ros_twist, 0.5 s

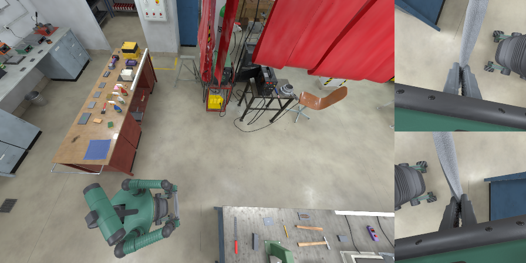R 460 -116 300, 18 20 -96, 98 0 19, 7. L 462 102 302, 19 -20 -96, -98 1 -19, 8. Base. Camera 637 -29 1745, 9 47 -88, 99 -15 2

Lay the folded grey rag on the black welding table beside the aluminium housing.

right_twist: {linear: {x: 0.000, y: 0.000, z: 0.000}, angular: {x: 0.00, y: 0.00, z: 0.00}}
right_gripper: {position: 0.005}
left_twist: {linear: {x: 0.000, y: 0.000, z: 0.000}, angular: {x: 0.00, y: 0.00, z: 0.00}}
left_gripper: {position: 0.005}
cmd_vel: {linear: {x: 0.263, y: 0.083}, angular: {z: 0.104}}
